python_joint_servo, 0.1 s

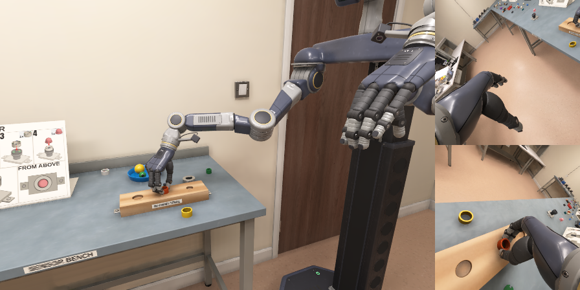R joints -14 63 58 43 -16 -71 -64, 687 -176 54, -1 0 -100, 80 60 -1, 21, tips 16 26 125, 24 63 125, 6 63 125, -10 43 56, -22 42 51. L joints 69 72 -34 116 71 -115 23, 395 337 334, 0 0 -100, -100 0 0, 96, tips 15 12 123, 21 -106 124, 4 -106 125, -13 -107 122, -28 -104 102. Torso joints 631. Base. Camera 780 613 439, -34 -90 -29, -93 36 -2
right.servo_j([-0.239, 1.097, 1.014, 0.748, -0.286, -1.239, -1.121])
right.gripper.move(0.021)
right.move_thumb(0.016, 0.026, 0.125)
right.move_index(0.024, 0.063, 0.125)
right.move_middle(0.006, 0.063, 0.125)
right.move_ring(-0.010, 0.043, 0.056)
right.move_little(-0.022, 0.042, 0.051)
left.servo_j([1.205, 1.251, -0.601, 2.033, 1.239, -2.013, 0.410])
left.gripper.move(0.096)
left.move_thumb(0.015, 0.012, 0.123)
left.move_index(0.021, -0.106, 0.124)
left.move_middle(0.004, -0.106, 0.125)
left.move_ring(-0.013, -0.107, 0.122)
left.move_little(-0.028, -0.104, 0.102)
torso.move(0.631)
base.move(0.000, 0.000, 0.000)

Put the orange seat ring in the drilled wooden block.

right.servo_j([-0.240, 1.094, 1.015, 0.748, -0.284, -1.236, -1.123])
right.gripper.move(0.007)
right.move_thumb(0.017, 0.043, 0.121)
right.move_index(0.022, 0.055, 0.124)
right.move_middle(0.006, 0.057, 0.123)
right.move_ring(-0.010, 0.042, 0.056)
left.servo_j([1.205, 1.251, -0.602, 2.032, 1.238, -2.012, 0.409])
